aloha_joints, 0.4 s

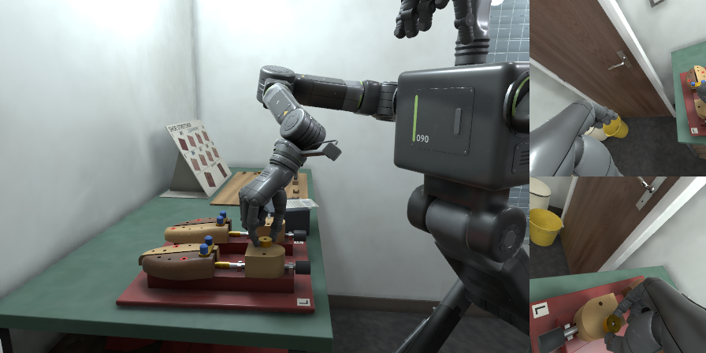R joints 101 21 -111 104 55 -61 85, 495 -7 102, -1 1 -100, 98 22 0, 11, tips 15 29 124, 15 66 126, 6 44 74, -10 40 66, -21 39 59. L joints 135 55 -80 116 98 -105 67, 358 224 444, 0 0 -100, -100 -10 0, 96, tips 15 12 123, 21 -106 124, 4 -106 125, -13 -107 122, -28 -104 102. Torso joints 294. Base. Camera 736 569 361, -38 -90 -22, -92 39 0
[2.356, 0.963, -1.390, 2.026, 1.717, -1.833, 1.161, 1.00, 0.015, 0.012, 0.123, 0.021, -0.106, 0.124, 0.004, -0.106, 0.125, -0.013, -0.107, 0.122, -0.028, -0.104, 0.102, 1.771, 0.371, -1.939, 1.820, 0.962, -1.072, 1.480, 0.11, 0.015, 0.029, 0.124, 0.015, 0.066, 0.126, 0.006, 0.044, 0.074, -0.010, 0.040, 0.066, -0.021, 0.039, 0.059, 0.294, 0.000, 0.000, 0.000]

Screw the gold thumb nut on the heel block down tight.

[2.350, 0.967, -1.392, 2.033, 1.713, -1.829, 1.163, 1.00, 0.015, 0.012, 0.123, 0.021, -0.106, 0.124, 0.004, -0.106, 0.125, -0.013, -0.107, 0.122, -0.028, -0.104, 0.102, 1.710, 0.110, -1.872, 1.582, 1.133, -1.632, 2.169, 0.00, 0.017, 0.045, 0.120, 0.018, 0.048, 0.121, 0.006, 0.044, 0.069, -0.010, 0.040, 0.060, -0.020, 0.040, 0.055, 0.297, 0.000, 0.000, 0.000]
